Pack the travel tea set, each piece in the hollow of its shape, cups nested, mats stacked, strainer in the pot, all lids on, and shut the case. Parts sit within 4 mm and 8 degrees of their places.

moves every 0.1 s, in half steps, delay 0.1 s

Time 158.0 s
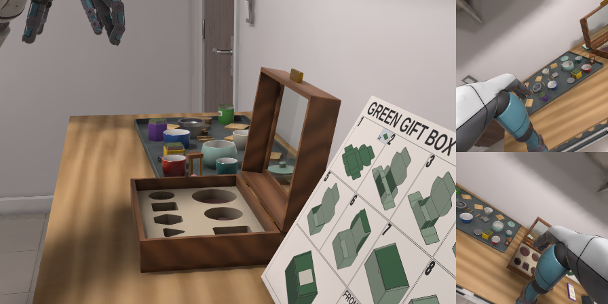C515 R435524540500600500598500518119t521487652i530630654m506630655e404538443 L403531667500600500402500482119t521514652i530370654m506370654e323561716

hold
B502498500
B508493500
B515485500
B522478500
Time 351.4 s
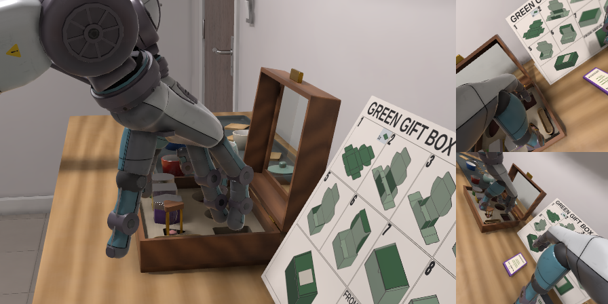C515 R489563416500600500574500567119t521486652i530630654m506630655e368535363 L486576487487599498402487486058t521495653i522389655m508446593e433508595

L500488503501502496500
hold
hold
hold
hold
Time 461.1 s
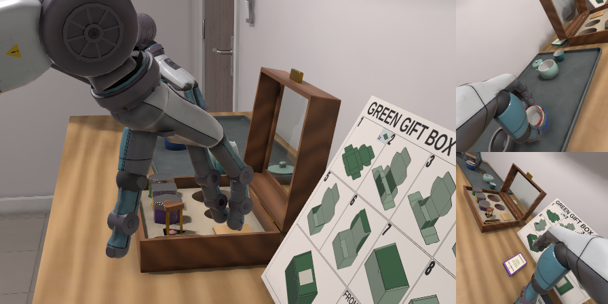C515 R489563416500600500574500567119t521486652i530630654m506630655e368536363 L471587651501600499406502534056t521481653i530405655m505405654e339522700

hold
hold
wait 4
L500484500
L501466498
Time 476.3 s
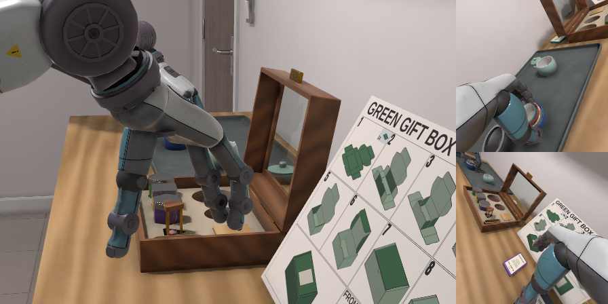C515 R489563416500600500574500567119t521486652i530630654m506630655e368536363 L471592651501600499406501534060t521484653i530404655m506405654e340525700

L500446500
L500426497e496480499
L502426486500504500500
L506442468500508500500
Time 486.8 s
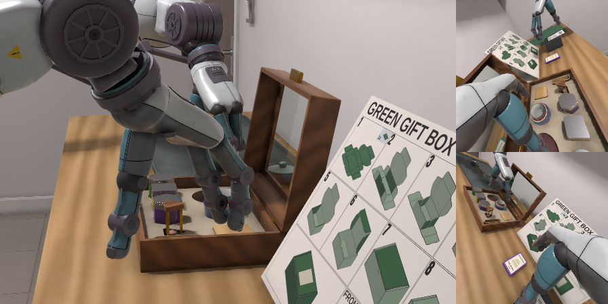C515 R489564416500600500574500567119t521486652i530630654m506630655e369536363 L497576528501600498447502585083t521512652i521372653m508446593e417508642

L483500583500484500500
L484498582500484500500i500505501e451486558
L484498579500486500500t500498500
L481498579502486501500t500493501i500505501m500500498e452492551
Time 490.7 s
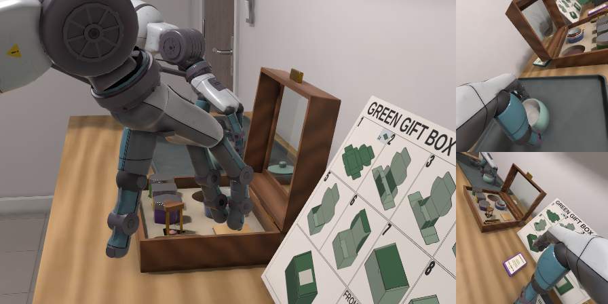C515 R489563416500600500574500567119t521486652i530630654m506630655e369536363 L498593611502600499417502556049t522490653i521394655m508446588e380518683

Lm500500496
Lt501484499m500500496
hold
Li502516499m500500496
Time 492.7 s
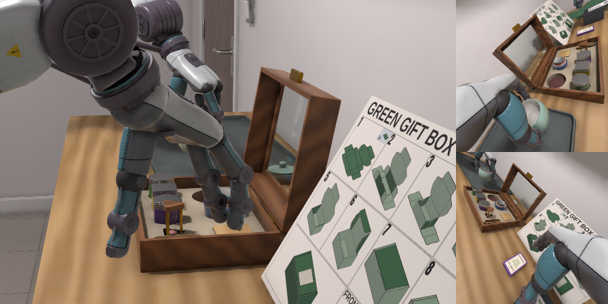C515 R489563416500600500574500567119t521486652i530630654m506630655e369536363 L486577582501600498417502556050t521489653i522395655m508444578e383505678

L501498426
L511498424e547482456
L515500423
L516500424
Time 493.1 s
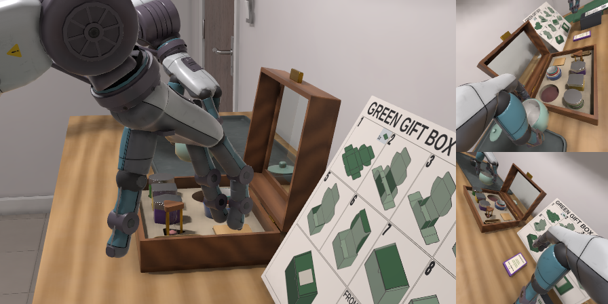C515 R489563416500600500574500567119t521486652i530630654m506630655e369537363 L487577566501600499417502556050t521489653i522395655m508444578e391501669

L519504426e549488447
L525506429
L531508434
L535516443e545504449
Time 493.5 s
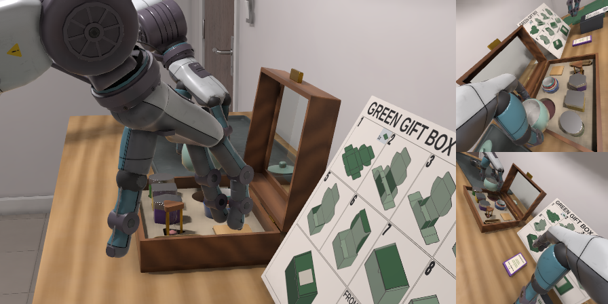C515 R489563416500600500574501567119t521486652i530630654m506630655e369536363 L492578550501600499417501556050t521489653i522395655m508444578e402498658

L529526461
L516536479
L505538494
L500526500
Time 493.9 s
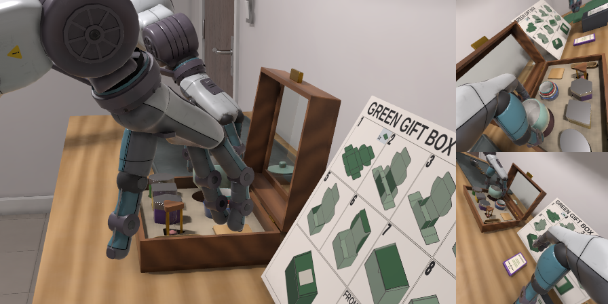C515 R489564416500600500574501567119t521486652i530630654m506630655e368536363 L497584542501600499417501556050t521489653i522395655m508444578e410501649

L499514502
hold
hold
hold
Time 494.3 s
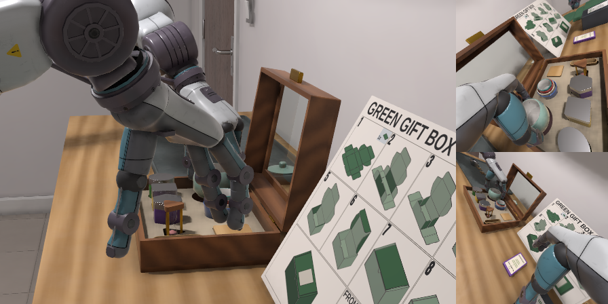C515 R489563416500600500574500567119t521486652i530630654m506630655e368536363 L497587542501600498417502556050t521489653i522395655m508444578e411503649

L500500500501500498500
L498502499504500498500
L498504499505500497500
L498508499e502490491
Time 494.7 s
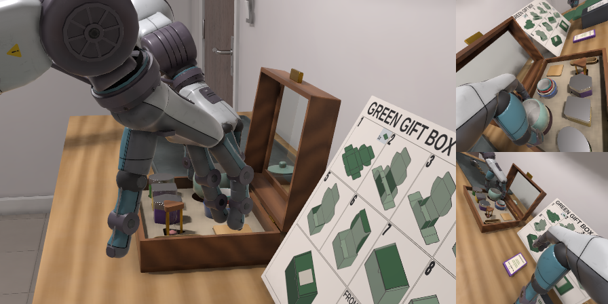C515 R489563416500600500574500567119t521486652i530630654m506630655e368536363 L497587542502600500417502556050t521489653i522395655m508444578e411503649

L498510499
L498508499
L500508500
L500508500
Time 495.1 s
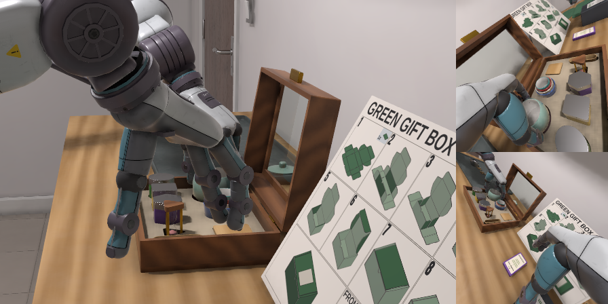C515 R489563416500600500574500567119t521486652i530630654m506630655e368536363 L496589542503600501417502556050t521489653i522395655m508444578e411502648

L500508500
L500508500
L500508500
L500506500
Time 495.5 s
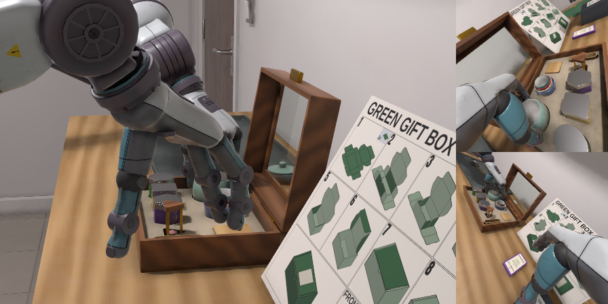C515 R489563416500600500574500567119t521486652i530630654m506630655e368536363 L496591542503600501417502556050t521489653i522395655m508444578e412503648

L500504500
L500504500t502484499
L500504500
hold
L498506499501500498500
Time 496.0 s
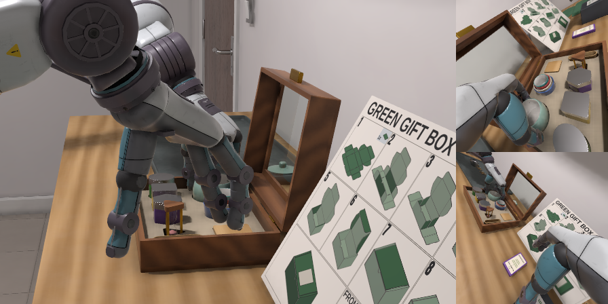C515 R489563416500600500574500567119t521486652i530630654m506630655e368536363 L496592542503600501417502556050t521490653i522395655m508444578e412504648

hold
L500500500500500500500
hold
hold
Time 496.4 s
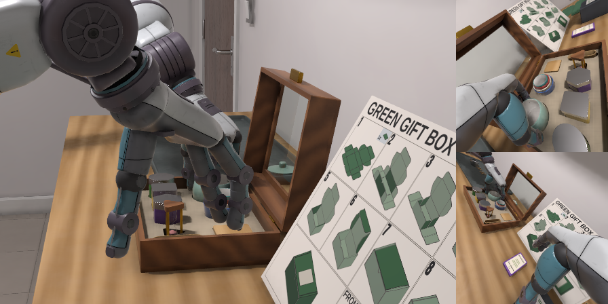C515 R489563416500600500574500567119t521486652i530630654m506630655e368536363 L496592542503600502417501556050t522490653i522395655m508444578e412504647

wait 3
Lt500489500i501511500
Lt500497500i500503500
Lt500501500i500499500
hold
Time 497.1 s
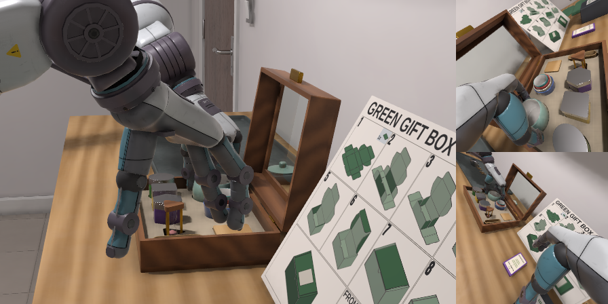C515 R489563416500600500574500567119t521486652i530630654m506630655e368536363 L496592542503600502417501556051t522490653i522394655m508444578e412504648

Lt500501500
Lt500501500i500499500
Lt500503500i500497500
Lt500503500i500497500
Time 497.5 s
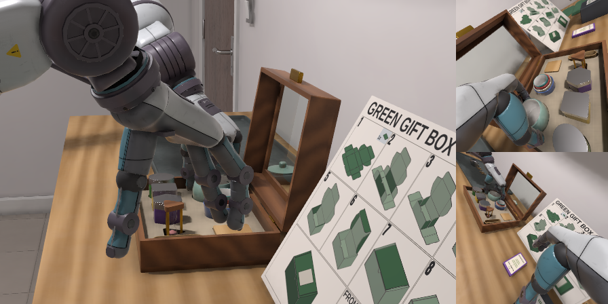C515 R489563416500600500574500567119t521486652i530630654m506630655e368536363 L496592542503600502417501556055t522493653i522391655m508444578e412504648

Lt500503500
Lt500501500i501500500m500501503
Li500501500m500502508
Lm500502509
Lt499499500i499500500m500500507
hold
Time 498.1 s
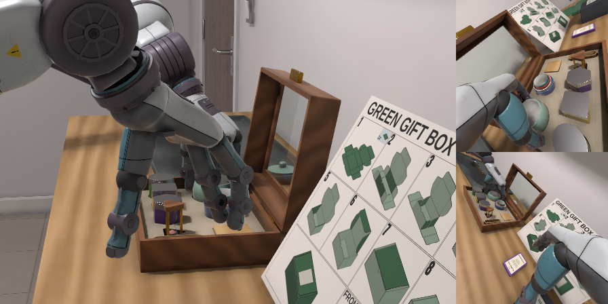C515 R489563416500600500574500567119t521486652i530630654m506630655e368536363 L496592542503600502417502556056t522495653i522391655m508446586e412504648

hold
L500480500
L499458502
L492442509m500500502
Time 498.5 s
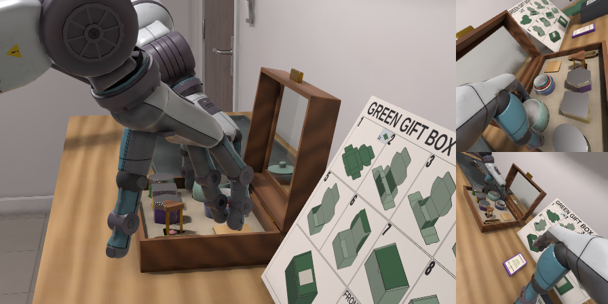C515 R489563416500600500574500567119t521486652i530630654m506630655e368536363 L496591542503600502417501556056t522494653i521390655m508445589e412503648

L483440522499500502500m500500503e472472523
L475454547496500502500
L465474567495500503500m500500502e446496564
L467488583
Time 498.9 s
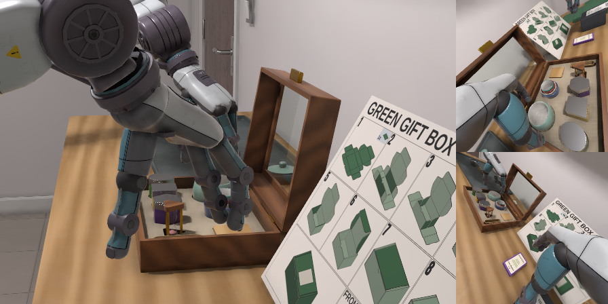C515 R489563416500600500574500567119t521486652i530630654m506630655e368536363 L493579547503600500417502556056t521494653i521390655m508445591e406499654

L476492588
L481500588e444514557
L486500586
L484500587e444516552
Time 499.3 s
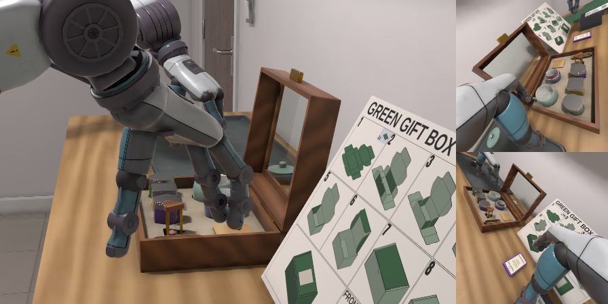C515 R489563417500600500574500567119t521486652i530630654m506630655e368535363 L487577566502600499417503556056t521494653i521390655m508445592e393501668

L486500592
L488500593e445518545
L492502591
L496500590
